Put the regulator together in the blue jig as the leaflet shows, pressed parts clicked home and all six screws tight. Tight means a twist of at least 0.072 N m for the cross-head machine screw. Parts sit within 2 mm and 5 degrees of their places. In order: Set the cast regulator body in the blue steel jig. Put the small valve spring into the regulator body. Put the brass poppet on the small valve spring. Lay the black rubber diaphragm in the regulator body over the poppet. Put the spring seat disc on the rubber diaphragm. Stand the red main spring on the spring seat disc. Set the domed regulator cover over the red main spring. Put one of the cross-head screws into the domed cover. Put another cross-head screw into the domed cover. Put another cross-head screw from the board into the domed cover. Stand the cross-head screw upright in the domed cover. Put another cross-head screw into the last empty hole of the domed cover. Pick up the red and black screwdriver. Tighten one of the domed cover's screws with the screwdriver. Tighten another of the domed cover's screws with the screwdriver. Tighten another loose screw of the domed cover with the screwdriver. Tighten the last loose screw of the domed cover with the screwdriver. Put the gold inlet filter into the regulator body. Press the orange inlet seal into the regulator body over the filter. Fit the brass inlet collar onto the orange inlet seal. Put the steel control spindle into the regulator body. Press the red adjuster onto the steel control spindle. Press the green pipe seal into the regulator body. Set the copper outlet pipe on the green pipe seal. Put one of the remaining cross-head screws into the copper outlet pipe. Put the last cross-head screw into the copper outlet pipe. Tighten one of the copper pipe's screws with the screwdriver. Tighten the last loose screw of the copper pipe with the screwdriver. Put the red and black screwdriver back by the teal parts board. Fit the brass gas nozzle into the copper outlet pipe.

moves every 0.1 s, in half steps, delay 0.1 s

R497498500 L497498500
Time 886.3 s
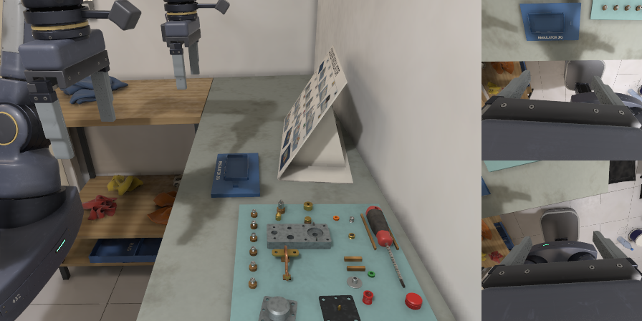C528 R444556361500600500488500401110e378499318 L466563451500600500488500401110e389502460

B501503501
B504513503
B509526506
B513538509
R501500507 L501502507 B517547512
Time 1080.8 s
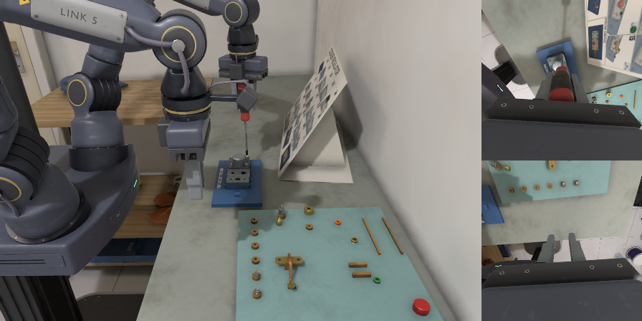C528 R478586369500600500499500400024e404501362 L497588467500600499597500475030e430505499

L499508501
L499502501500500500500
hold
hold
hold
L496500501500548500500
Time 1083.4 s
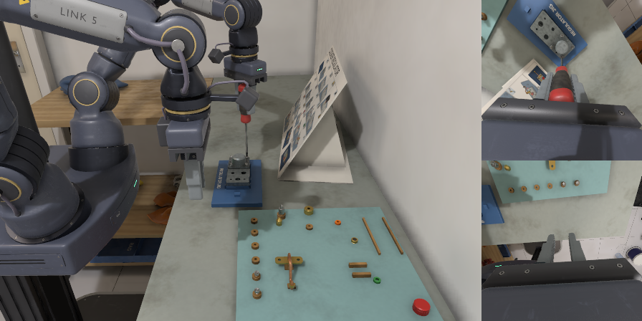C528 R478586369500600500499500400024e404501362 L498589467500600500447500585030e440515517

L497500500500612500500
L497494500500574500500
L497490500500522500500
L499490501500458500500
L499494501500408500500
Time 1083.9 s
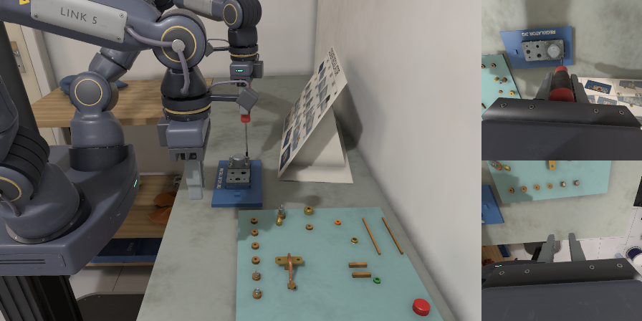C528 R478586369500600500499500400024e404501362 L498588467500600500518500598030e442517520

L499496501500382500500
L499498501500380500500e492488486
L499498501499380499500
L497498503499380499500
L496498501500378500500
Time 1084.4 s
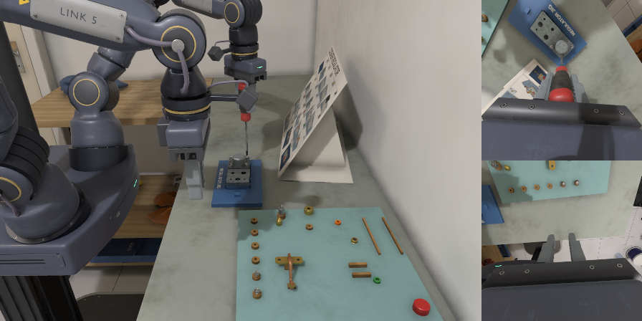C528 R478586369500600500499500400024e404501362 L498588467500600500424500565030e438513516

L496498501500378500500
L497498503500380500500
L496498501500380500500
L497498500500382500500
L497498500500380500500
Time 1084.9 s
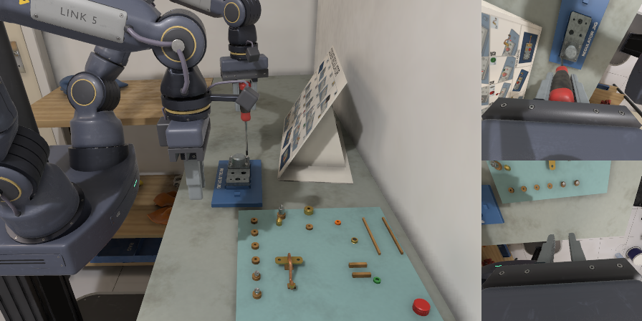C528 R478586369500600500499500400024e404501362 L498588468500600500403500475030e435510512

L496498501500380500500
L496498501500378500500
L496498499499380499500
L496498499499376499500
L497498500500378500500
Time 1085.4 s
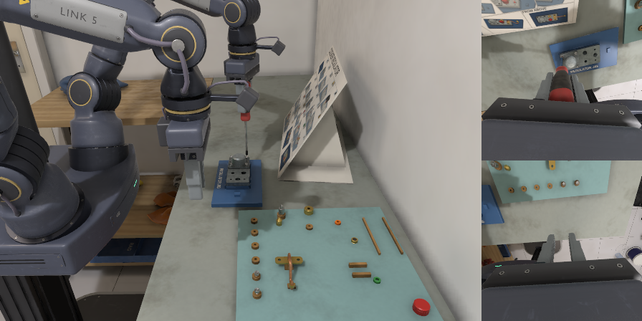C528 R478586369500600500499500400024e404501362 L497588467500600500486500401030e432507506

L499498499500380500500
L499498499500378500500
L497498497499378499500e497496486
L499498499499378499500
L500500500500386500500
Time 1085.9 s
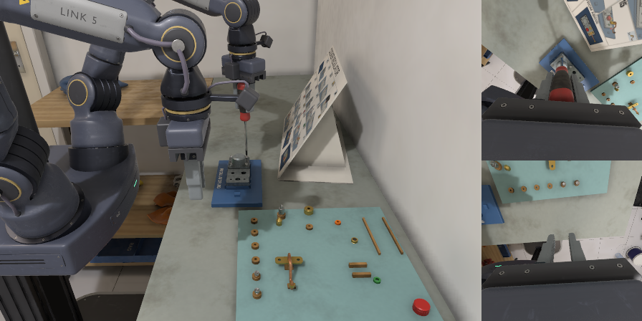C528 R478586369500600500499500400024e404501362 L497588467500600500580500440030e431505501

L499504501500426500500
L497508500
L497506500
L497502500500500500500
hold
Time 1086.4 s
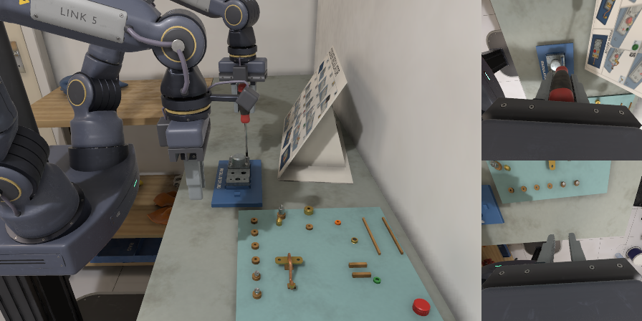C528 R478586369500600500499500400024e404501362 L497589467500600500598500480030e430505499

hold
L497500503500548500500
L497500503500596500500
L497500503500620500500
L497500503500620500500
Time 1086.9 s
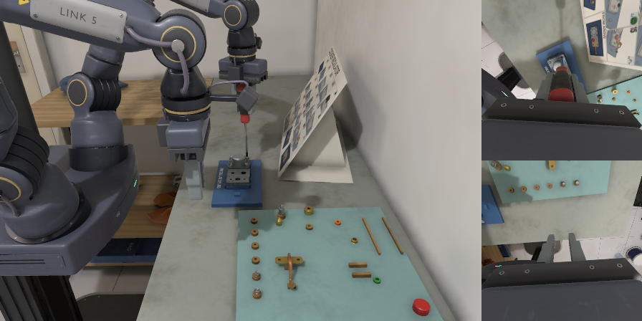C528 R478586369500600500499500400024e404501362 L497589467500600500581500442030e431505501

L497500503500622500500
L499500501500620500500
L499500501500620500500
L499500501500622500500
L500500503500622500500
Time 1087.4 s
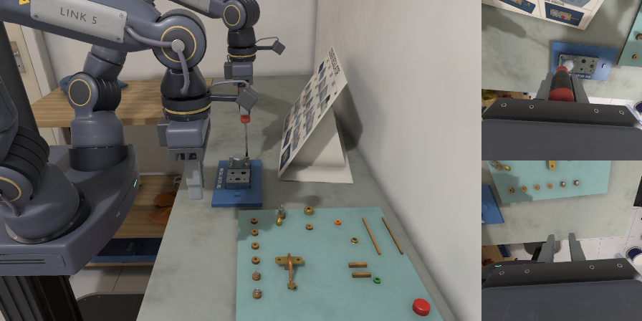C528 R478586369500600500499500400024e404501362 L497589467500600500476500403030e433507507

L500500503500620500500
L499500501500620500500
L500500500500620500500
L500500500500620500500
L500500500500618500500e517516523
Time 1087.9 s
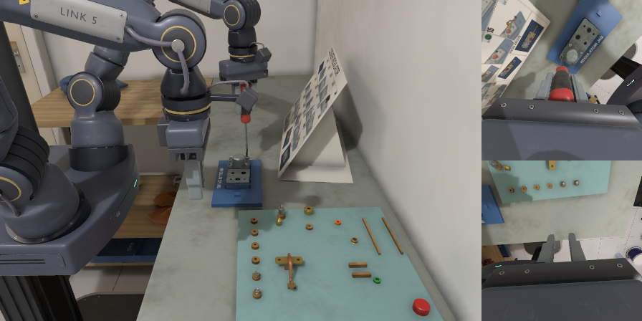C528 R478586369500600500499500400024e404501362 L498589468500600500407500464030e435510511

L500500500500620500500
L500500500500622500500
L500500500500620500500
L499500499499618499500
L499500499499618499500
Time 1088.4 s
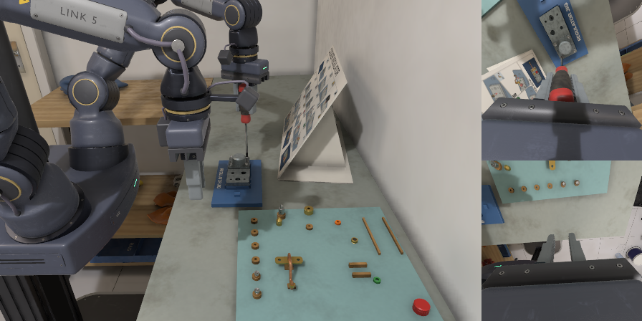C528 R478586369500600500499500400024e404501362 L498589467500600500424500565030e439513516

L499500499500620500500
L499500499500624500500
L497500500500614500500
L497494500499574499500
L497490500500522500500
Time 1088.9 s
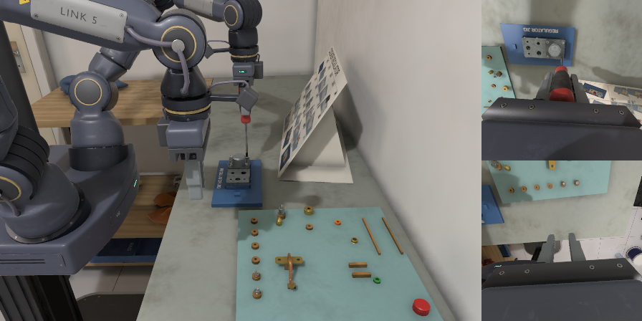C528 R478586369500600500499500400024e404501362 L498589467500600500515500599030e442517520

L499490501500458500500
L497494500500408500500
L499496501500384500500e489488486
L499498501500380500500
L497498503500382500500
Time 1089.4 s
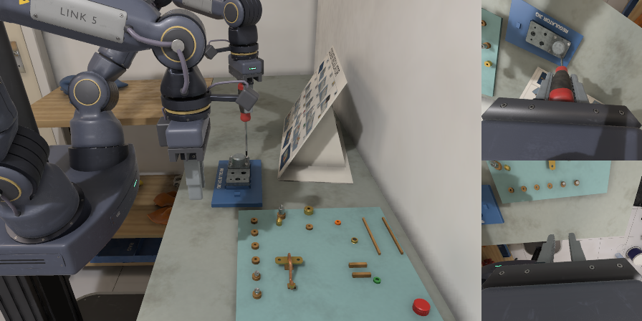C528 R478586369500600500499500400024e404502362 L498588467500600500448500586030e440515518

L497498503500380500500
L496498501500380500500
L496498501500380500500
L496498501500378500500
L496498501500378500500
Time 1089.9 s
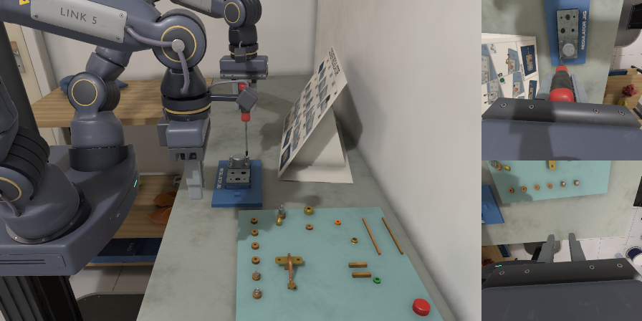C528 R478586369500600500499500400024e404502362 L498588468500600500400500496030e436511513

L497498500500380500500
L497498500500380500500
L497498500500380500500
L496498501500380500500
L496498499500380500500
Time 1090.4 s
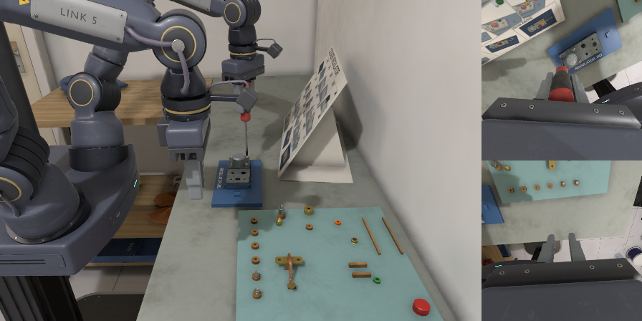C528 R478586369500600500499500400024e404502362 L497588467500600500445500416030e434508509

L496498499500376500500
L499498499500378500500
L499498499500380500500e496494487
L499498499500378500500
L497500500500380500500
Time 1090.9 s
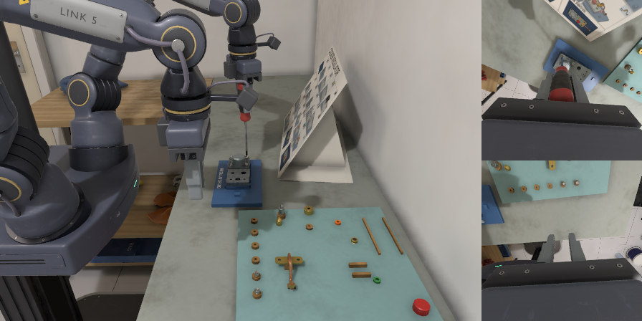C528 R478586369500600500499500400024e404501362 L497588467500600500557500418030e432506503

L499500499500378500500
L499500499499386499500
L500502500500426497500
L499508501501470499500
hold
